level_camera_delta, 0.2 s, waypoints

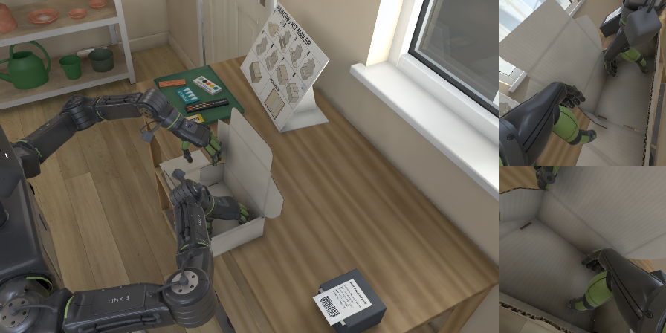R -49 1026 790, 1 100 1, 87 -1 49, 78, tips 14 1 125, 21 94 125, 4 93 125, -12 94 122, -27 95 107. L -116 939 956, 19 98 1, -95 18 25, 63, tips 15 -5 124, 21 -83 125, 4 -84 125, -12 -83 122, -28 -84 110. Base. Camera 1843, 2 71 70, 100 -2 0

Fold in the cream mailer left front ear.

R498514499499500501501t502501501i500500500m501504502r500500500l500500500 L488503517491473498499t500498500i501498500m500499500r500497500l500497499 B500500500
